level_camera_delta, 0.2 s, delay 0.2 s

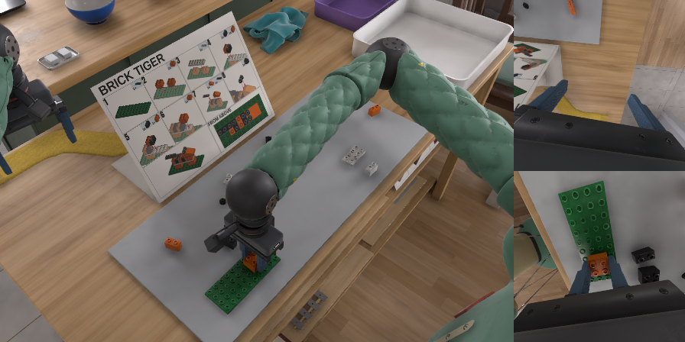R -19 794 481, 0 100 0, -75 0 66, 31. L -401 563 570, 0 100 0, -76 0 -64, 110. Camera 829, -1 74 67, 100 2 0

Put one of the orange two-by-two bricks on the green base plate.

R504503501500500500487 L500500500500500500500
